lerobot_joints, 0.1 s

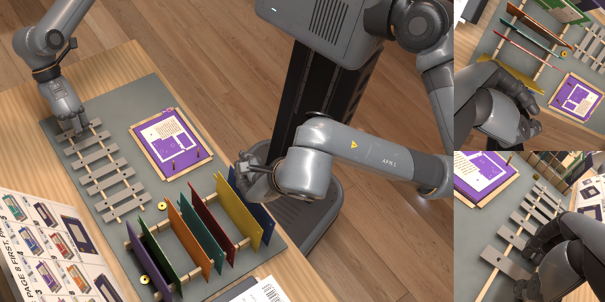R joints 15 68 -26 91 103 -64 -70, 499 -368 48, -1 -1 -100, 27 96 -1, 29, tips 16 24 123, 26 70 125, 6 70 124, -13 40 66. L joints 30 57 -23 125 99 -91 111, 432 85 257, -50 -79 -36, -34 -20 92, 5, tips 17 -36 124, 24 -58 124, 6 -58 124, -14 -58 121. Torso joints 730. Camera 903 357 1091, -47 -31 -83, -63 77 6
{"right_j1.pos": 14.8, "right_j2.pos": 67.9, "right_j3.pos": -26.0, "right_j4.pos": 91.4, "right_j5.pos": 103.3, "right_j6.pos": -64.3, "right_j7.pos": -69.9, "right_grip.pos": 31, "right_thumb_x.pos": 16.3, "right_thumb_y.pos": 23.7, "right_thumb_z.pos": 123.5, "right_index_x.pos": 25.6, "right_index_y.pos": 69.6, "right_index_z.pos": 124.8, "right_middle_x.pos": 5.6, "right_middle_y.pos": 69.7, "right_middle_z.pos": 124.4, "right_ring_x.pos": -13.1, "right_ring_y.pos": 40.1, "right_ring_z.pos": 66.3, "left_j1.pos": 29.8, "left_j2.pos": 57.3, "left_j3.pos": -23.3, "left_j4.pos": 124.5, "left_j5.pos": 99.0, "left_j6.pos": -91.4, "left_j7.pos": 111.2, "left_grip.pos": 6, "left_thumb_x.pos": 16.7, "left_thumb_y.pos": -35.8, "left_thumb_z.pos": 123.6, "left_index_x.pos": 24.5, "left_index_y.pos": -57.6, "left_index_z.pos": 124.3, "left_middle_x.pos": 5.6, "left_middle_y.pos": -57.9, "left_middle_z.pos": 124.5, "left_ring_x.pos": -13.5, "left_ring_y.pos": -57.9, "left_ring_z.pos": 121.3, "t1.pos": 729.9}

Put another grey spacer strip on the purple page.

{"right_j1.pos": 14.9, "right_j2.pos": 66.7, "right_j3.pos": -26.4, "right_j4.pos": 89.9, "right_j5.pos": 103.1, "right_j6.pos": -64.3, "right_j7.pos": -71.6, "right_grip.pos": 31, "right_thumb_x.pos": 16.4, "right_thumb_y.pos": 23.5, "right_thumb_z.pos": 123.5, "right_index_x.pos": 25.9, "right_index_y.pos": 70.0, "right_index_z.pos": 124.8, "right_middle_x.pos": 5.6, "right_middle_y.pos": 69.5, "right_middle_z.pos": 124.4, "right_ring_x.pos": -13.4, "right_ring_y.pos": 40.9, "right_ring_z.pos": 65.6, "left_j1.pos": 29.8, "left_j2.pos": 57.3, "left_j3.pos": -23.3, "left_j4.pos": 124.5, "left_j5.pos": 99.0, "left_j6.pos": -91.4, "left_j7.pos": 111.2, "left_grip.pos": 6, "left_thumb_x.pos": 17.3, "left_thumb_y.pos": -36.4, "left_thumb_z.pos": 123.2, "left_index_x.pos": 24.3, "left_index_y.pos": -57.0, "left_index_z.pos": 124.5, "left_middle_x.pos": 5.6, "left_middle_y.pos": -58.0, "left_middle_z.pos": 124.5, "left_ring_x.pos": -13.9, "left_ring_y.pos": -57.8, "left_ring_z.pos": 121.3, "t1.pos": 729.9}
